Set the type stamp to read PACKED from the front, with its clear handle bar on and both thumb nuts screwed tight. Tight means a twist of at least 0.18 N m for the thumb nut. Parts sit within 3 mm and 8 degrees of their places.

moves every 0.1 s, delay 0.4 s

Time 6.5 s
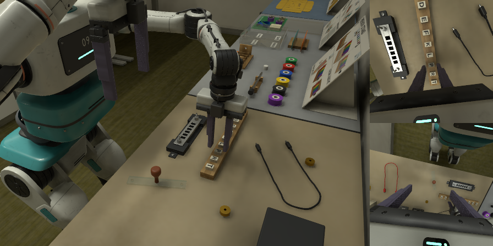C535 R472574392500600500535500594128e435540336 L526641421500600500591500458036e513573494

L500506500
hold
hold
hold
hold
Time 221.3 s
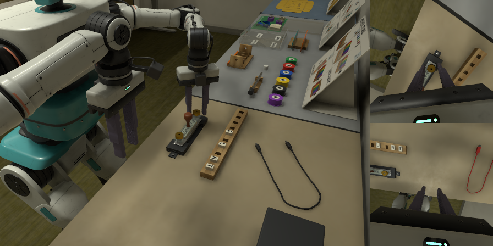C535 R469609379501600500458501409039e422560323 L512642466500600500597500524042e505581541

hold
hold
hold
hold
L500500500500500500497
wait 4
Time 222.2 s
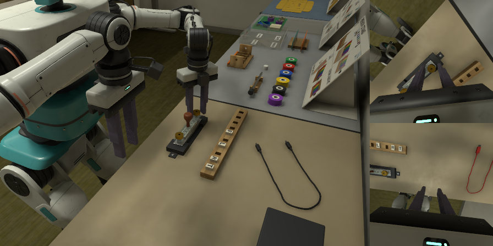C535 R469609379501600500458501409039e422560323 L511642466500600500586500551042e505582541

L500500500500500500497
hold
L500500500500500500497
hold
L500500500500500500497
hold
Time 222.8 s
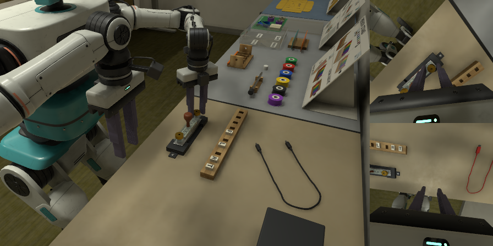C535 R469609379501600500458501409039e422560323 L511642466500600500586500551036e505582541

L500500500500500500497
hold
L500500500500500500497
hold
hold
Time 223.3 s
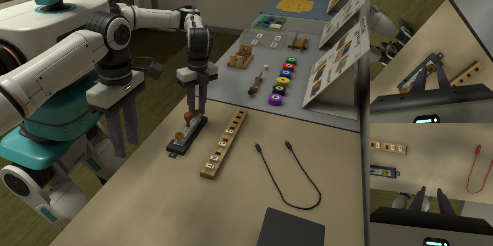C535 R469609379501600500458501409039e422560323 L511642466500600500586500551030e505582541

L500500500500500500497
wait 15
L500500500500503500500
L500500500500509500500
L500500500500514500500
L500500500500515500500
L500500500500515500500
L500500500500515500500
L500500500500515500500
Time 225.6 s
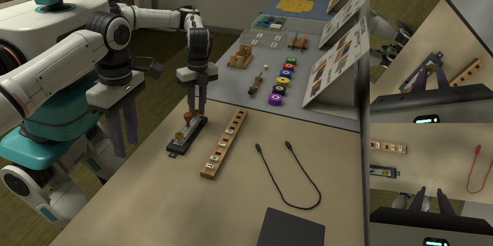C535 R469609379501600500458501409039e422560323 L511642466500600500591500543027e505582541

L500500500500515500500
L500500500500515500500
L500500500500515500500
L501500500500515500500
L501500500500515500500
